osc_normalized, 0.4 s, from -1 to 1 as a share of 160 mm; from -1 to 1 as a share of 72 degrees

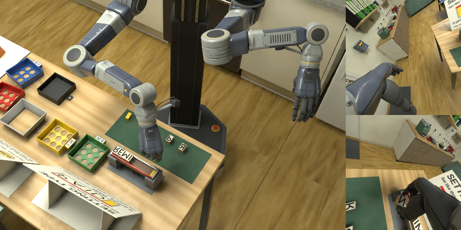R 568 -46 119, -7 -2 -100, 93 35 -7, 14, tips 15 26 124, 15 65 125, 6 44 63, -10 42 56, -22 42 51. L 422 398 299, 0 0 -100, -100 0 0, 96, tips 15 12 123, 21 -106 124, 4 -106 125, -13 -107 122, -28 -104 102. Base. Camera 1327 100 1408, -59 -7 -81, -13 99 1

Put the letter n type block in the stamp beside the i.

[0.095, -0.324, 0.004, -0.005, 0.025, -0.463, 0.99, 0.000, 0.000, 0.000, 0.000, 0.000, 0.000, 0.000, 0.000, 0.000, -0.001, 0.007, -0.009, 0.000, 0.000, 0.000, 0.000, 0.000, 0.000, 0.000, 0.000, 0.000, -1.00, 0.000, 0.000, 0.000, 0.000, 0.000, 0.000, 0.000, 0.000, 0.000, 0.000, 0.000, 0.000, 0.000, 0.000, 0.000, 0.000, 0.000, 0.000]
